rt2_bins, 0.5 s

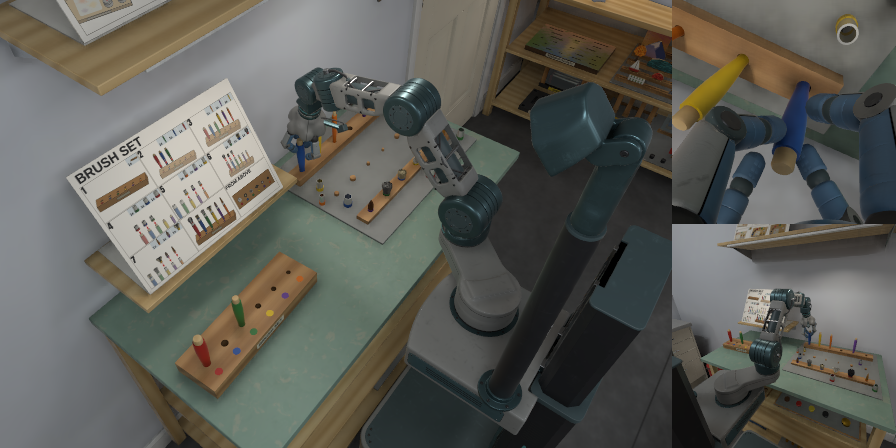R 716 -145 131, 28 -12 -95, 38 92 0, 18, tips 0 -11 157, 37 0 157, 0 26 158, -37 0 158. Base. Camera -86 751 1184, 39 -52 -76, -80 -60 0

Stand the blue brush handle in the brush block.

0 118 129 169 128 128 132 251 128 128 128 128 128 128 128 128 128 128 128 128 128 128 128
